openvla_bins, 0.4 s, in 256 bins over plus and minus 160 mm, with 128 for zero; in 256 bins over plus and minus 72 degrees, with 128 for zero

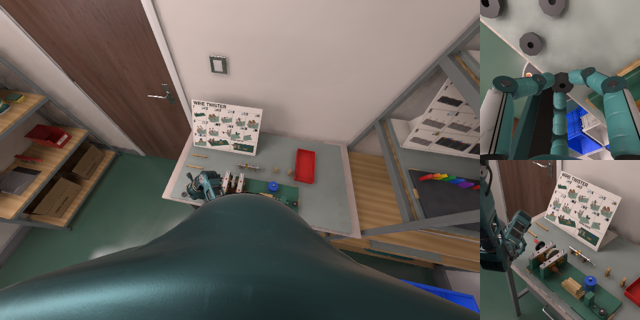R -201 200 868, 1 50 86, 99 -9 5, 20, tips 0 -16 149, 18 11 151, -16 9 151. Base. Camera 912, 0 -50 -87

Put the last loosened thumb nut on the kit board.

127 137 145 128 128 128 40 128 128 128 128 128 128 128 129 128 128 128 128
